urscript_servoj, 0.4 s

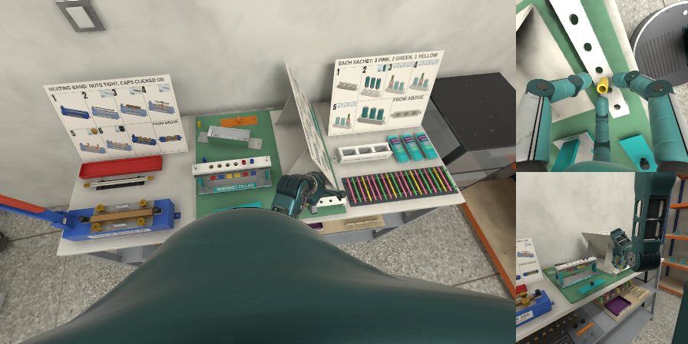R joints 27 -5 114 -25 -68 -153, 361 -213 71, 2 -15 -99, -57 81 -13, 30, tips 0 -24 152, 20 12 153, -21 12 153. Torso joints 747. Base. Head -7 62. Camera 94 -8 823, 47 -6 -88, -12 -99 0
servoj([0.4714, -0.0837, 1.9830, -0.4413, -1.1828, -2.6666])
rq_move(203)
set_thumb([0.000, -0.024, 0.152])
set_index([0.020, 0.012, 0.153])
set_middle([-0.021, 0.012, 0.153])
set_torso([0.747])
set_base([0.000, 0.000, 0.0000])
set_head([-0.1214, 1.0818])

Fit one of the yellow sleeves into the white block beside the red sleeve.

servoj([0.4707, -0.0847, 1.9804, -0.4424, -1.1783, -2.6640])
rq_move(217)
set_thumb([0.000, -0.020, 0.153])
set_index([0.015, 0.009, 0.153])
set_middle([-0.016, 0.009, 0.153])
